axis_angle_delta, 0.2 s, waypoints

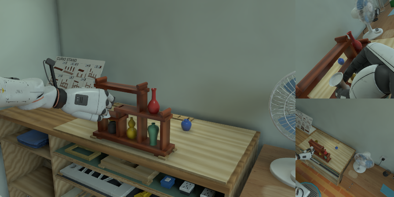R 566 135 187, 85 31 -42, 34 -94 0, 6, tips 22 47 176, 22 86 178, 10 63 89, -14 61 79, -31 59 72. Base. Camera -153 -505 475, 82 51 -28, 53 -85 0

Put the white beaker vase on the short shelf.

position: 0.1 0.0 0.0; rotation: -0.09 -0.04 -0.99 0.2; gripper: 0.0; thumb: 0.2 1.1 -0.3; index: 0.1 -1.0 -0.3; middle: 0.0 -0.1 0.1; ring: 0.0 0.0 0.0; little: 0.1 0.0 0.0
base: 0.0 0.0 0.0
